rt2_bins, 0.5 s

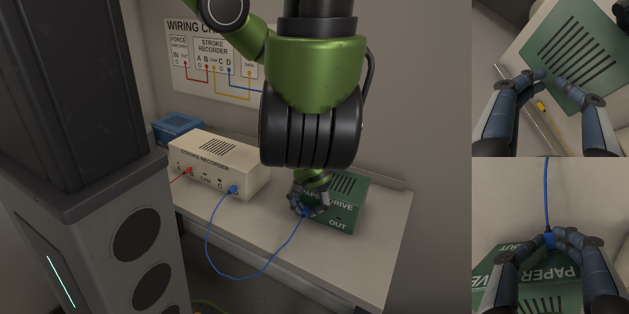R 320 -161 53, 0 5 -100, -4 100 5, 10, tips 0 -15 144, 12 12 146, -12 12 146. L 462 -184 124, 2 -46 -89, -67 65 -35, 13, tips 0 15 145, 12 -15 146, -12 -15 147. Base. Camera -239 -347 561, 69 50 -52, 58 -82 -2

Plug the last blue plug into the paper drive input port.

0 137 129 128 128 128 128 255 128 128 128 128 128 128 128 128 128 128 128 128 128 128 128 183 128 129 127 128 128 128 128 128 128 128 128 128
